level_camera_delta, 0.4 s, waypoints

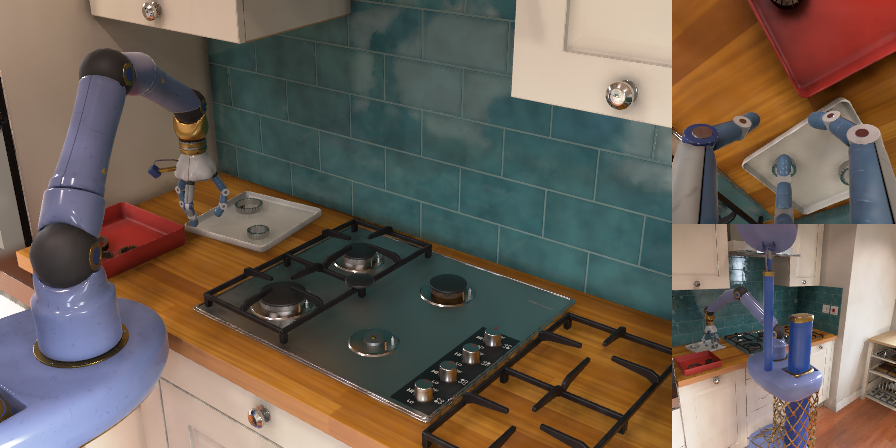R -331 804 1810, 0 100 0, 20 0 98, 62, tips 0 -39 147, 34 20 147, -34 19 147. Base. Camera 882, -1 42 91, 100 3 0

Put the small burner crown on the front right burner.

R622501539501500499501t500500500i500500500m500500500 B500500500
